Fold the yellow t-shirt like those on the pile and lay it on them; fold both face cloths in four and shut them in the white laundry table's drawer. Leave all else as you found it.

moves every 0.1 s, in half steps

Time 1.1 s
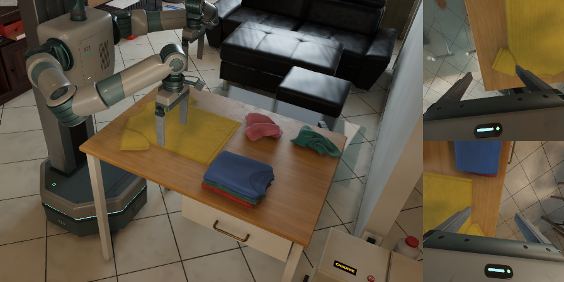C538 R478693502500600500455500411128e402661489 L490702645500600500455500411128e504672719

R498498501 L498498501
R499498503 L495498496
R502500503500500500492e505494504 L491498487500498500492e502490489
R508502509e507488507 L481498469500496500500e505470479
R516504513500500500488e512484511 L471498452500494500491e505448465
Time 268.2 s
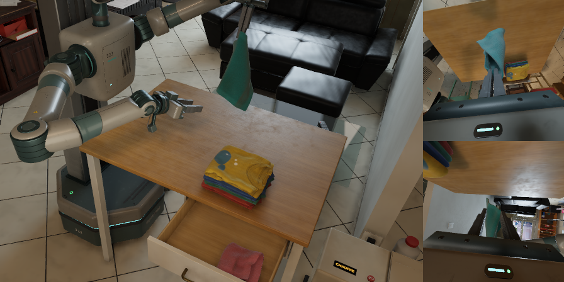C538 R496697552564541565429500570040e384674460 L535649601481591463589501455004e524633694

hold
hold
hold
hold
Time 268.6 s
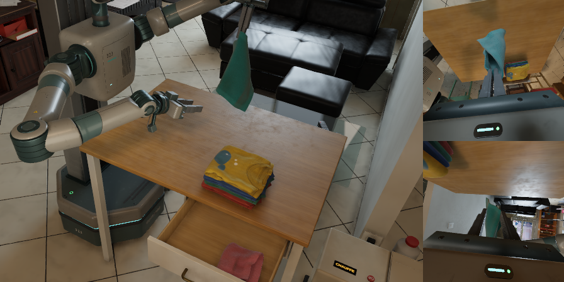C538 R496697552564541565429500570040e384674460 L535649601481591463589501455004e524633694

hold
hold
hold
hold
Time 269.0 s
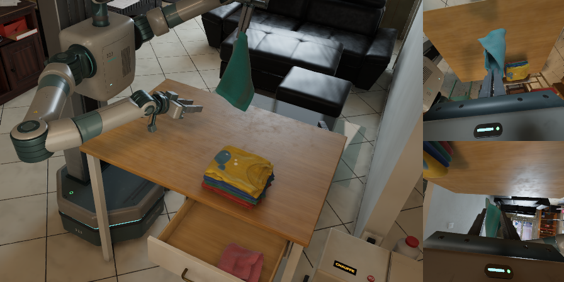C538 R496697552564541565429500570040e384674460 L535649601481591463589501455004e524633694

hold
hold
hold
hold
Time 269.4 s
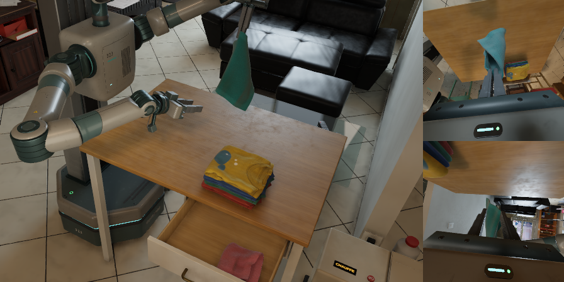C538 R496697552564541565429500570040e384674460 L535649601481591463589501455004e524633694

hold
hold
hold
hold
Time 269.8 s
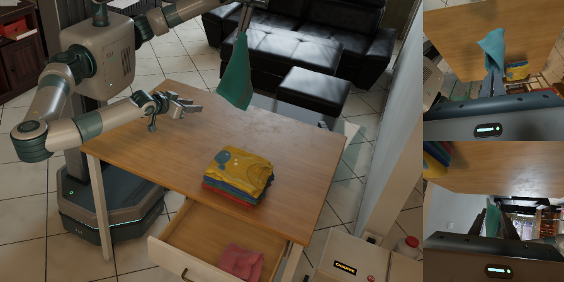C538 R496697552564541565429500570040e384674460 L535649601481591463589501455004e524633694

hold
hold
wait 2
L497498502499502498500
L497498502499504498500
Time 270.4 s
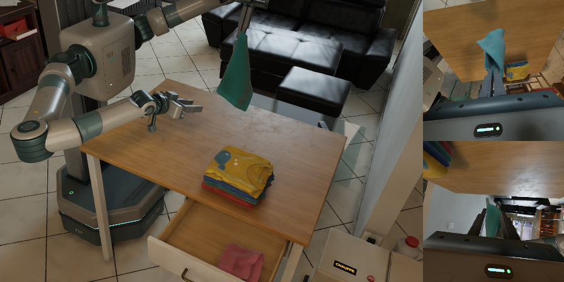C538 R496697552564541565429500570040e384674460 L535649601481591463589500455004e524633694

L496498501499508496500
L496498501501510494500
L496498501500514493500
L496498501500516490500
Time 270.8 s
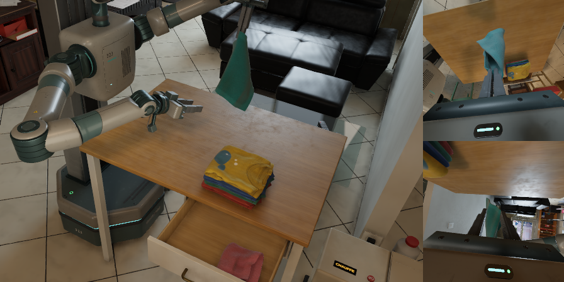C538 R496697552564541565429500570040e384674460 L534649600481591464587498451004e524633693

L494498502498522487500
L494498502499524484500
L494500502500528483500e498496494
L497500502500530483500
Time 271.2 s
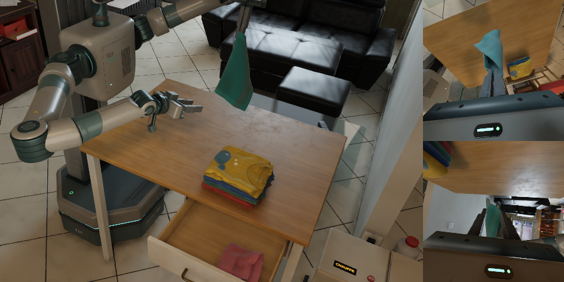C538 R496697552564541565429500570040e384674460 L534649600484592465580491440004e524632693

L497500502501534480500
L497500502500536478500
L494500502500538478500
L494500502499540477500
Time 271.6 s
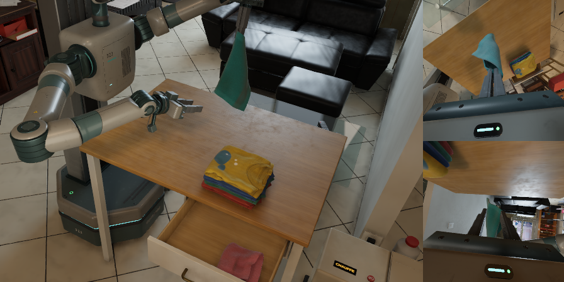C538 R496697552564541565429500570040e384674460 L534649601488594468566483426004e524632692

L494500502499542477500
L492500503500542476500
L492500503500542476500
L494498502500542476500e494488502
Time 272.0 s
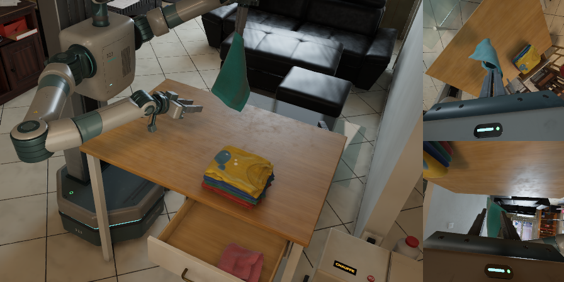C538 R496697552564541565429500570040e384674460 L533649601494595470544476414004e524632691

L494498502500542476500e490482507
L497498502500542476500
L497500502499542474500
L497502502497542475500
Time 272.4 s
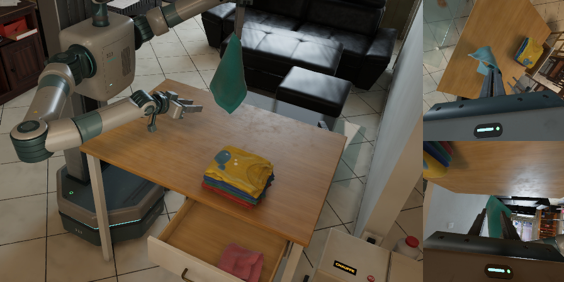C538 R496697552564540565429500570040e384674460 L532649601500596471520472406004e523630692

L496500501497542475500
L494500502496540473500e501506512
L494498502492538471500
L494498502490536471500
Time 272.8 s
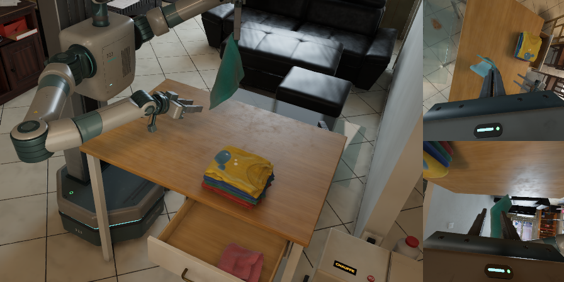C538 R497697552564541565429500570040e384674460 L532650600507595468494469405004e523631694

L495498503487536470500
L495500503484534470500
L495500503484534470500
L495500503483534468500
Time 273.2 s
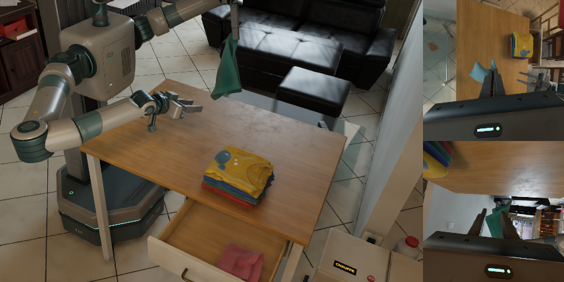C538 R496697552564541565429500570040e384674460 L531650601515590459471464411004e523635700

L495500503484534470500
L495500503484534470500
L495498503484534470500
L494498502484536470500
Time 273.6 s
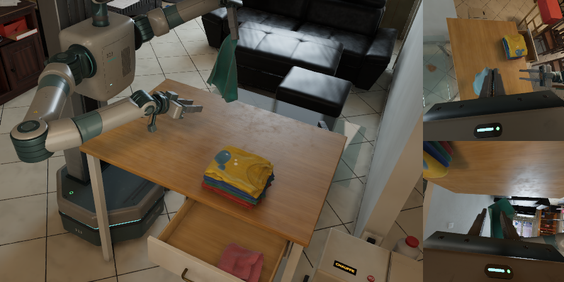C538 R496697552564541565429500570040e384674460 L531650601521583448449464422004e523640707

L494498502484536467500
L493498500484534467500
L494500499483534468500
L496500501484534470500
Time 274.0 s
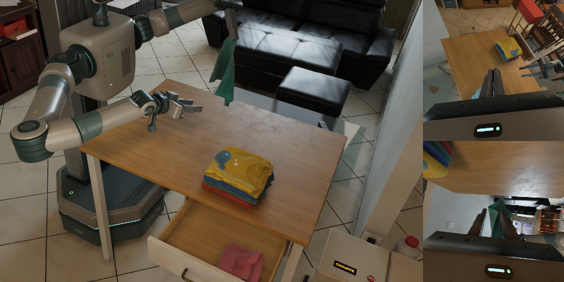C538 R496697552564541565429500570040e384674460 L530650601524573437429469437004e523647714

L496500501484534470500
L497500502484534470500
L496500501485532471500
L497500502485532471500
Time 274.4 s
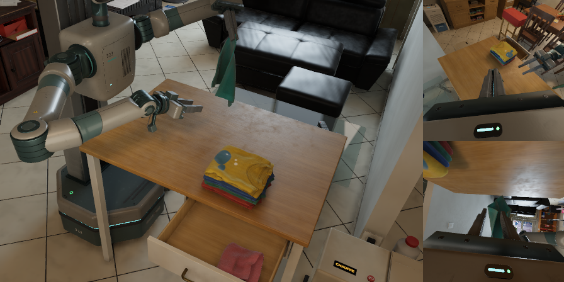C538 R496697552564541565429500570040e384674460 L530651601523564426414477454004e522654721

L496500501486530473500
L496500501486528473500
L496498501489526476500
L496498501490524478500
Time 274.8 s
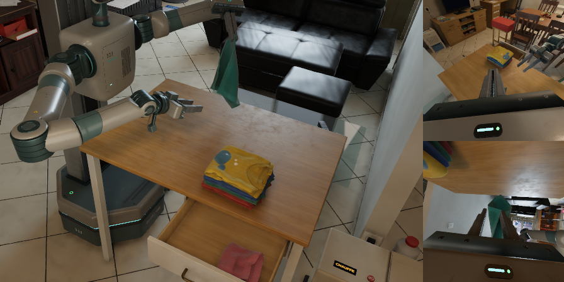C538 R497697552564541565429500570040e384674460 L529651601519555419406488470004e521661726

L497498502489522481500
L497498502490518482500
L497498502493516486500
L494498502494512487500
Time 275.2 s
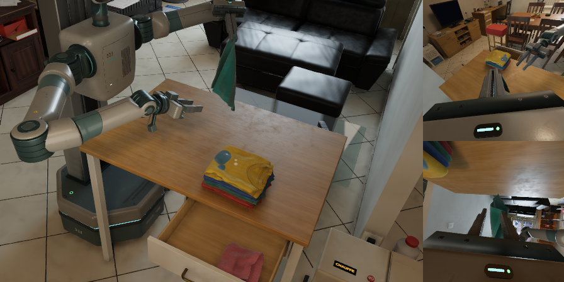C538 R497697552564541565429500570040e384674460 L529651601515549414402496480004e519665729

L494498499496510491500
hold
L497498499498504497500
hold
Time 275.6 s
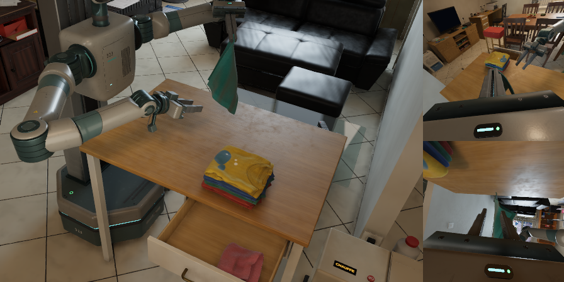C538 R497697552564541565429500570040e384674460 L529651601514547413401500485004e519667730

hold
hold
hold
hold
